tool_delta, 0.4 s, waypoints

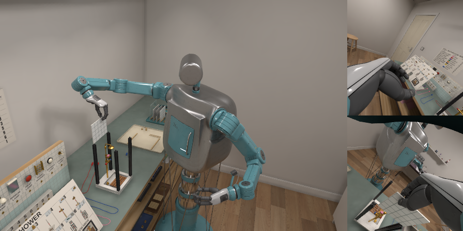R -365 692 1280, 8 100 -3, 94 -8 -34, 0, tips 16 40 124, 22 53 125, 4 54 125. L 159 844 874, -84 26 48, 49 0 87, 31, tips 15 -23 125, 21 -70 125, 4 -70 125. Base. Camera 1125, 3 46 89, 100 -6 0

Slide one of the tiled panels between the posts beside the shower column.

R503500505500500500500t501513495i498491496m500497499 L500500500500500500499t500500500m500500500 B500500500
